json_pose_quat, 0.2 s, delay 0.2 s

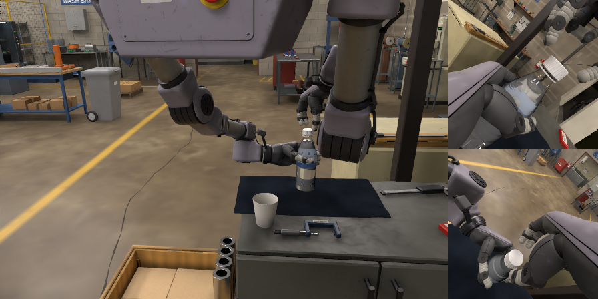R 532 -60 221, 0 0 -100, 75 66 0, 50, tips 15 15 124, 23 80 125, 5 80 125, -11 40 66, -27 38 59. L 525 -82 115, -22 -97 -14, -97 22 0, 35, tips 15 -20 123, 23 -71 125, 5 -69 125, -13 -75 122, -37 -89 109. Base. Camera -510 -259 515, 85 40 -34, 42 -91 -3
{"right": {"position": [0.532, -0.060, 0.221], "rotation": [0.000, 0.412, 0.911, 0.000], "gripper": 0.050, "thumb": [0.015, 0.015, 0.124], "index": [0.023, 0.080, 0.125], "middle": [0.005, 0.080, 0.125], "ring": [-0.011, 0.040, 0.066], "little": [-0.027, 0.038, 0.059]}, "left": {"position": [0.525, -0.082, 0.115], "rotation": [0.514, 0.470, -0.590, 0.408], "gripper": 0.035, "thumb": [0.015, -0.020, 0.123], "index": [0.023, -0.071, 0.125], "middle": [0.005, -0.069, 0.125], "ring": [-0.013, -0.075, 0.122], "little": [-0.037, -0.089, 0.109]}, "base": [0.000, 0.000, 0.000]}

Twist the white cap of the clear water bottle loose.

{"right": {"position": [0.532, -0.060, 0.199], "rotation": [0.004, 0.423, 0.906, -0.002], "gripper": 0.042, "thumb": [0.015, 0.021, 0.124], "index": [0.023, 0.076, 0.125], "middle": [0.005, 0.076, 0.125], "ring": [-0.011, 0.041, 0.066], "little": [-0.027, 0.038, 0.060]}, "left": {"gripper": 0.014, "thumb": [0.018, -0.056, 0.112], "index": [0.021, -0.049, 0.119], "middle": [0.005, -0.056, 0.121], "ring": [-0.013, -0.068, 0.120], "little": [-0.037, -0.086, 0.110]}}
